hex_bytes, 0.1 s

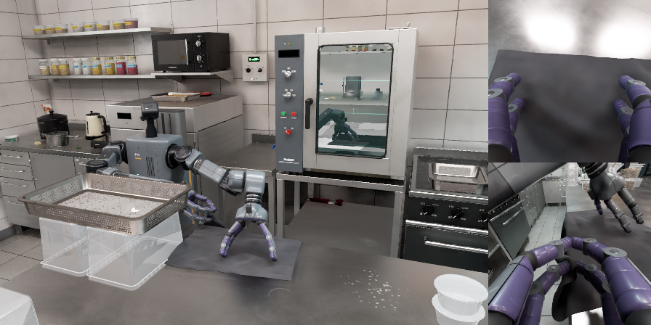R -157 643 1506, 86 30 -41, -43 0 -90, 0, tips 22 -3 176, 22 9 177, -22 13 176, -22 -5 176. L -7 677 1220, -13 79 -59, -98 0 21, 151, tips 22 88 176, 22 -88 176, -22 -88 176, -22 88 176. Camera 705, -1 27 96, 100 3 0

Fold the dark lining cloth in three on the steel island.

800800800800800800FFF800800800800800800800800800800800800800800800800800800000800800800800800800800800800800800800
